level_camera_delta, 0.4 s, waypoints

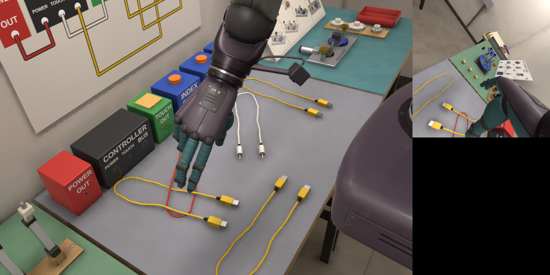R -38 428 452, -23 97 7, -46 -4 -89, 96, tips 15 -12 123, 24 105 124, 6 106 125, -10 40 67, -22 39 60. Base. Camera 1394, -5 64 77, 100 8 0

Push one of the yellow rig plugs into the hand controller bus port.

R502524500497500492477t500517502i500484501m500485500r500500500l500500500 B500500500
